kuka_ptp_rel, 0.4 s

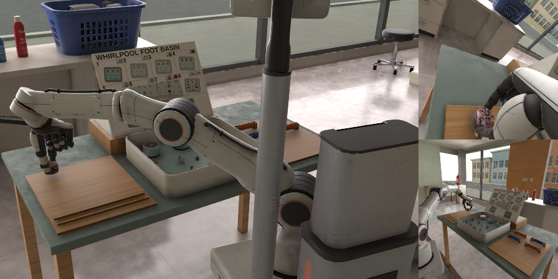R joints -54 55 41 -66 91 55, 630 554 45, 4 -2 -100, 93 -36 4, 21, tips 22 37 176, 23 97 178, 9 62 96, -14 57 85, -30 57 77. Torso joints 347. Base. Camera -795 582 754, 84 -34 -42, -36 -93 2

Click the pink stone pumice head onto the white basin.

PTP_REL {A1 -0.04, A2 0.24, A3 -2.57, A4 -0.65, A5 2.40, A6 -2.45}
GRIP(6.6)
SET_middle({middle_x 0.0, middle_y 1.0, middle_z -4.0})
SET_ring({ring_x -0.9, ring_y 0.2, ring_z -2.5})
SET_little({little_x -0.5, little_y 1.0, little_z -3.1})
